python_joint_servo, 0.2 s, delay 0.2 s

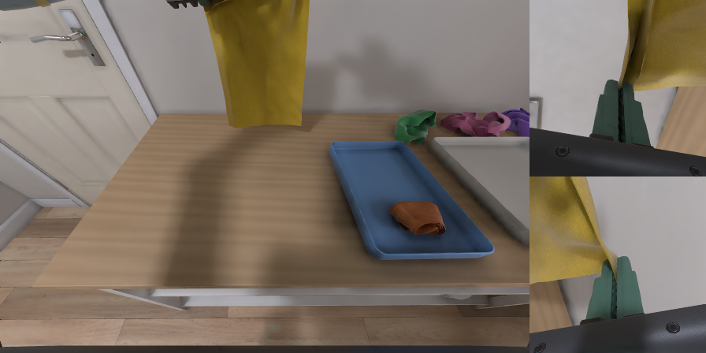R joints 149 20 -81 65 70 -62 -47, 763 -93 1143, 84 24 -49, 50 0 86, 2. L joints 151 24 -88 71 68 -62 -41, 762 129 1119, 85 -14 -50, -51 0 -86, 2. Torso joints 248. Base. Head 0 49. Camera 239 0 1145, 66 0 -75, 0 -100 0
right.servo_j([2.605, 0.344, -1.407, 1.134, 1.220, -1.090, -0.817])
right.gripper.move(0.002)
left.servo_j([2.635, 0.423, -1.529, 1.236, 1.194, -1.089, -0.724])
left.gripper.move(0.002)
torso.move(0.248)
base.move(0.000, 0.000, 0.000)
head.move(0.000, 0.848)

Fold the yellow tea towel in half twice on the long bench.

right.servo_j([2.557, 0.284, -1.389, 0.975, 1.258, -1.070, -0.930])
right.gripper.move(0.004)
left.servo_j([2.581, 0.370, -1.513, 1.084, 1.236, -1.063, -0.834])
left.gripper.move(0.001)
head.move(-0.001, 0.848)
